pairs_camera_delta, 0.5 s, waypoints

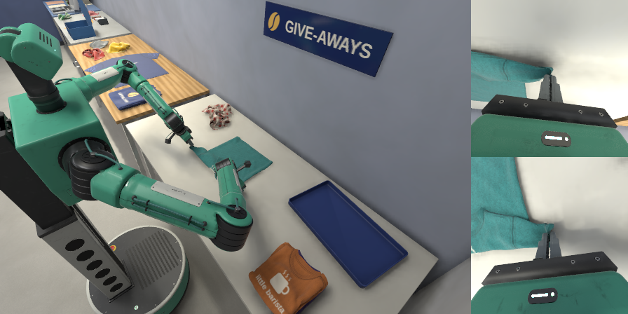R 19 155 1144, 29 52 80, 62 54 -57, 4. L -260 -78 1392, 29 51 81, -62 -54 56, 2. Base. Camera 950, 0 -73 -69

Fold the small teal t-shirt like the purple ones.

R: position x=-34 y=+31 z=-7 rotation rx=-0.9 ry=-0.8 rz=+0.8 grip=+2 | L: position x=-34 y=+33 z=-7 rotation rx=-0.8 ry=-1.0 rz=+0.9 grip=-2 | base forward=+0 left=+0 turn_left=+0.0
